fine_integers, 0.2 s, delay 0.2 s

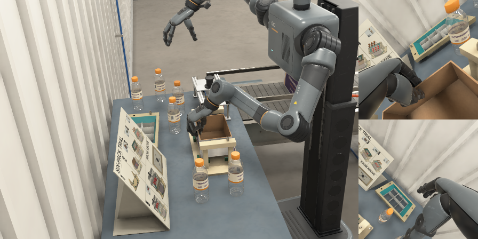R 475 -223 1222, 0 0 -100, 100 0 0, 96, tips 17 -13 122, 29 106 123, 6 107 125, -18 107 121. L 484 -4 898, -1 -2 -100, -98 18 1, 0, tips 17 -41 123, 24 -54 125, 6 -54 124, -14 -43 56. Base. Camera 864 1546 1877, -17 -85 -50, -97 24 -8
47500,-22280,122151,22185,22228,65,9600,1687,-1264,12196,2906,10597,12349,560,10689,12459,-1797,10679,12108,48416,-405,89786,20031,-23904,173,0,1716,-4052,12313,2410,-5392,12460,560,-5377,12376,-1358,-4310,5628,0,0,0

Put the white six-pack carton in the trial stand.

47502,-22268,122154,22183,22228,65,9600,1683,-1259,12197,2905,10593,12350,560,10686,12460,-1797,10676,12109,48410,-339,88368,20054,-23915,97,0,2198,-6863,10906,2311,-3706,11670,560,-4196,11765,-1348,-4314,5620,0,0,1
